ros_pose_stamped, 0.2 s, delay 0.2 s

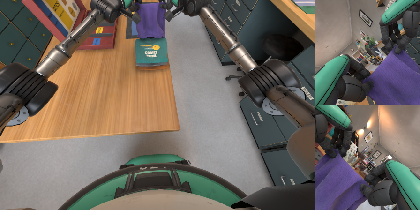R 794 -81 195, 65 22 -73, 62 40 67, 0, tips 24 49 120, 22 63 127, 5 54 125, -12 50 121, -28 52 109. L 789 39 194, 65 -21 -73, -62 40 -67, 0, tips 17 -47 121, 21 -63 127, 3 -58 126, -13 -50 121, -27 -52 109. Base. Head -4 54. Camera 133 -5 477, 46 -4 -89, -7 -100 1
right_pose: {position: {x: 0.7940, y: -0.0813, z: 0.1955}, orientation: {x: 0.469, y: 0.803, z: 0.279, w: 0.240}}
right_gripper: {position: 0.0000}
right_thumb: {thumb_x: 0.0242, thumb_y: 0.0489, thumb_z: 0.1202}
right_index: {index_x: 0.0219, index_y: 0.0626, index_z: 0.1272}
right_middle: {middle_x: 0.0047, middle_y: 0.0545, middle_z: 0.1248}
right_ring: {ring_x: -0.0123, ring_y: 0.0498, ring_z: 0.1213}
right_little: {little_x: -0.0277, little_y: 0.0515, little_z: 0.1092}
left_pose: {position: {x: 0.7891, y: 0.0394, z: 0.1941}, orientation: {x: -0.472, y: 0.801, z: -0.275, w: 0.247}}
left_gripper: {position: 0.0000}
left_thumb: {thumb_x: 0.0174, thumb_y: -0.0474, thumb_z: 0.1210}
left_index: {index_x: 0.0206, index_y: -0.0629, index_z: 0.1271}
left_middle: {middle_x: 0.0032, middle_y: -0.0578, middle_z: 0.1263}
left_ring: {ring_x: -0.0127, ring_y: -0.0503, ring_z: 0.1212}
left_little: {little_x: -0.0275, little_y: -0.0518, little_z: 0.1092}
base: {forward: 0.0000, left: 0.0000, turn_left: 0.000}
head: {pan: -0.069, tilt: 0.942}

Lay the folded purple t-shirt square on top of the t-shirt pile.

right_pose: {position: {x: 0.7839, y: -0.0829, z: 0.1932}, orientation: {x: 0.467, y: 0.803, z: 0.278, w: 0.245}}
right_thumb: {thumb_x: 0.0213, thumb_y: 0.0776, thumb_z: 0.1014}
right_index: {index_x: 0.0190, index_y: 0.0314, index_z: 0.1131}
right_middle: {middle_x: 0.0050, middle_y: 0.0433, middle_z: 0.1188}
right_ring: {ring_x: -0.0123, ring_y: 0.0497, ring_z: 0.1213}
right_little: {little_x: -0.0276, little_y: 0.0515, little_z: 0.1092}
left_pose: {position: {x: 0.7798, y: 0.0414, z: 0.1919}, orientation: {x: -0.474, y: 0.797, z: -0.276, w: 0.251}}
left_thumb: {thumb_x: 0.0213, thumb_y: -0.0782, thumb_z: 0.1011}
left_index: {index_x: 0.0196, index_y: -0.0321, index_z: 0.1129}
left_middle: {middle_x: 0.0047, middle_y: -0.0433, middle_z: 0.1187}
left_ring: {ring_x: -0.0127, ring_y: -0.0501, ring_z: 0.1212}
left_little: {little_x: -0.0271, little_y: -0.0525, little_z: 0.1091}
head: {pan: -0.067, tilt: 0.942}
